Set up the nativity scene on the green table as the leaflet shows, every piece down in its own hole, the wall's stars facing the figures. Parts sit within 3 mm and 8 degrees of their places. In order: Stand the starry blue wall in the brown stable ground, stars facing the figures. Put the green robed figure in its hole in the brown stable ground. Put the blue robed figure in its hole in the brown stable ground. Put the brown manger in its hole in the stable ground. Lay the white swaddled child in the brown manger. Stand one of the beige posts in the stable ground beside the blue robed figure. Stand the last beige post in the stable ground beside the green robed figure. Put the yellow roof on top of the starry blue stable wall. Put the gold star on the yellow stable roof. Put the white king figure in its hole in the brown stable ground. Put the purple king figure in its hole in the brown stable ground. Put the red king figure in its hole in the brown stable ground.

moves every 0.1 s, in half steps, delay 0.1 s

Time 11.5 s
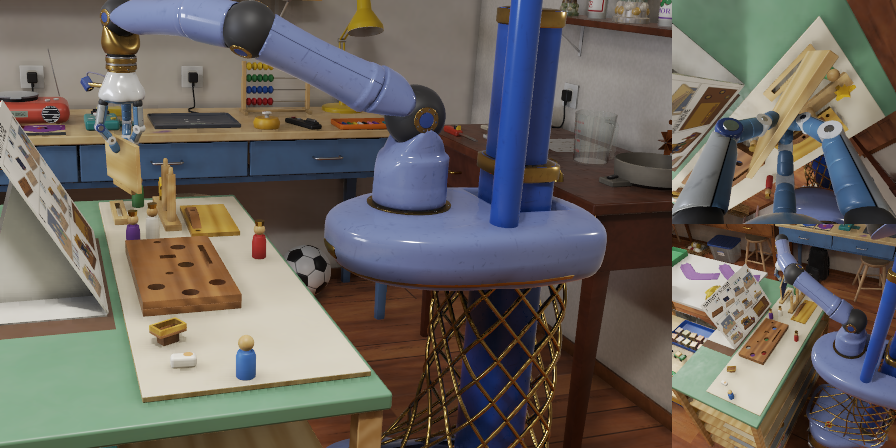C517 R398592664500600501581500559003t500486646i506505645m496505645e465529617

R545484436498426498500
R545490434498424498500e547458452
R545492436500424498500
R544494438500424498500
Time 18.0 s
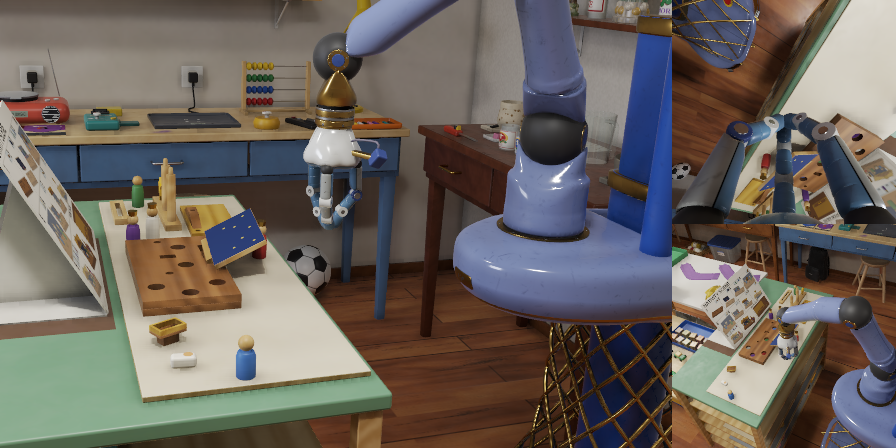C517 R500598567498600500405498470000t500493646i505503647m495503647e570492570

R446518583487504551500t500481501i519512501m480512501
R443518585487502553500t500483502m483510502
R457512570492502541500
R473506550495502528500e489494549
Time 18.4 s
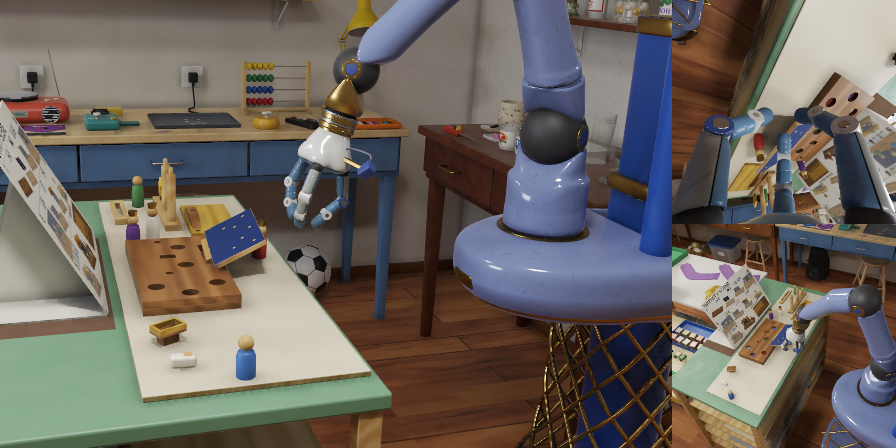C517 R488602582466594492410465474034t500475647i522512647m478513647e570488583

R481504532496502520500e490496541
R479504528496502520500e487498549
R483504530496502518500
R485504531494500518500e486502539
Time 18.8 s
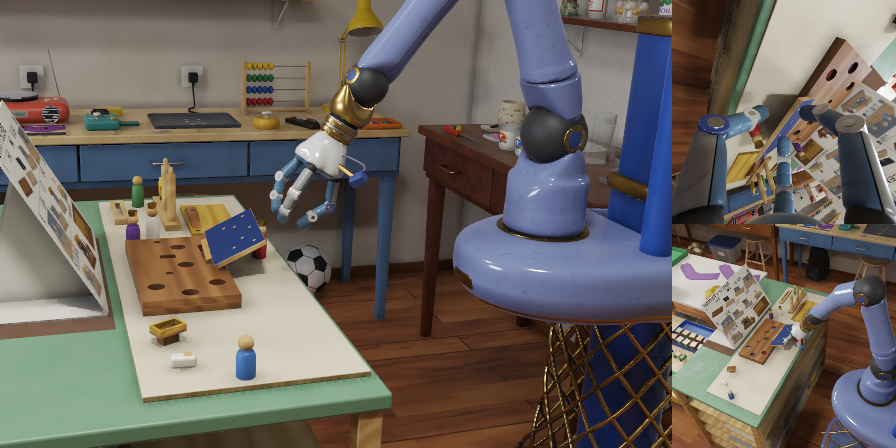C517 R483603591450586490417449477041t500471647i525514647m475514647e567487593

R478514538492500523500
R462522557491500533500
R460522554495502534500
R474520536498502522500
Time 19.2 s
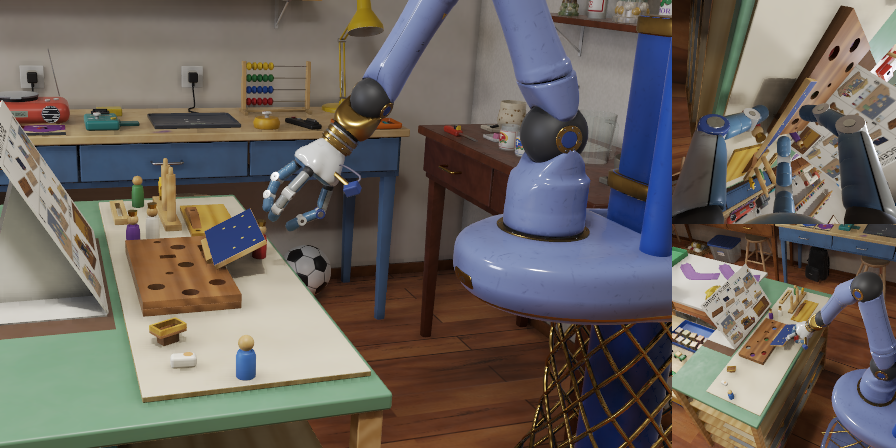C517 R478606599437576485426436480042t500471647i525514647m475514647e560490596

R490514515
hold
R500500500500500502500
hold
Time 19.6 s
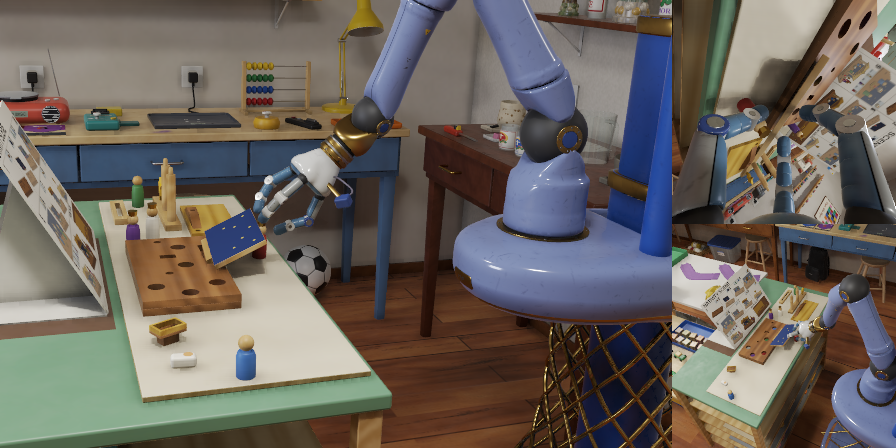C517 R474609604430570485432429481042t500471647i525514647m475514647e553494594

hold
R500500500
hold
hold
R500500498
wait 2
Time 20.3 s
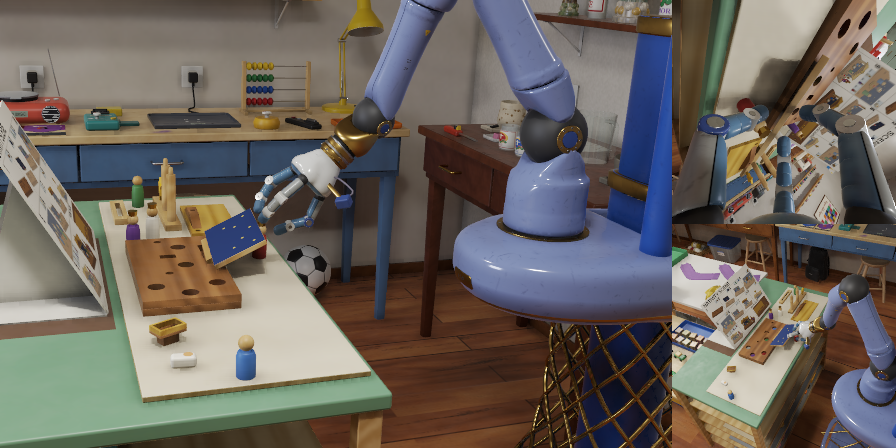C517 R474609603430570485433428481042t500471647i525514647m475514647e553494594

hold
R496502500
R490504497
R480508494
R475512493
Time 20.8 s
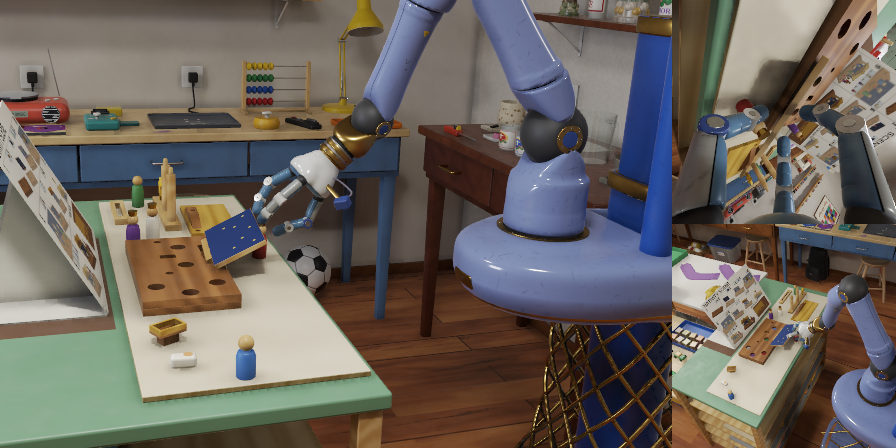C517 R473610603430570485433428481042t500471647i525514647m475514647e552494593

R473514493
R474514495
R478510496
R484506498
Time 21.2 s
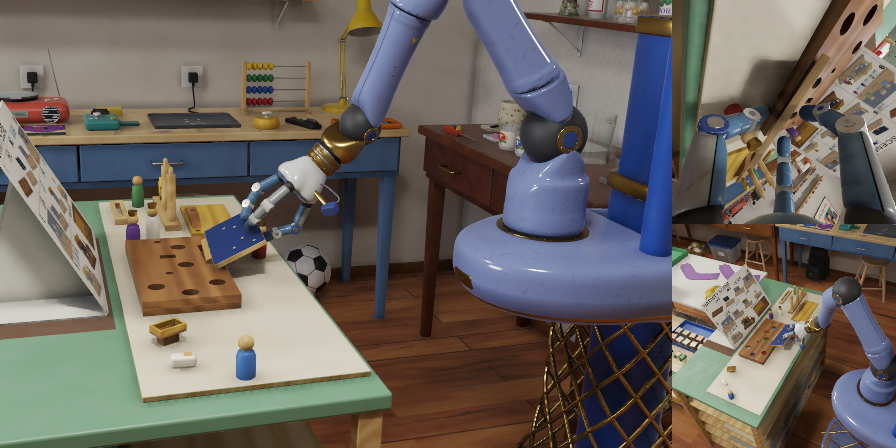C517 R468613602430570485433428481042t500471647i525514647m475514647e547497591

R492502499
hold
hold
hold
